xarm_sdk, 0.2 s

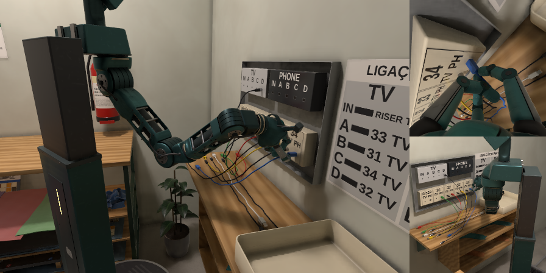R 299 -586 210, 60 -30 -74, -63 39 -67, 15, tips 0 29 106, 8 5 147, -7 4 147. Base. Camera -421 -826 493, 75 59 -30, 63 -78 1
arm.set_servo_cartesian([299.4, -585.7, 209.8, -138.0, 2.4, -119.3])
arm.set_gripper_position(87)
arm.move_thumb(0.0, 29.4, 106.0)
arm.move_index(8.3, 4.8, 147.0)
arm.move_middle(-7.4, 4.3, 146.8)
base.move(0.0, 0.0, 0.0)

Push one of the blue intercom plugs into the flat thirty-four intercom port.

arm.set_servo_cartesian([301.4, -585.5, 210.5, -137.8, 2.4, -119.0])
arm.set_gripper_position(131)
arm.move_thumb(0.0, 29.3, 104.2)
arm.move_index(17.3, 9.8, 146.0)
arm.move_middle(-16.4, 9.3, 145.8)
base.move(-0.2, 0.0, 0.0)
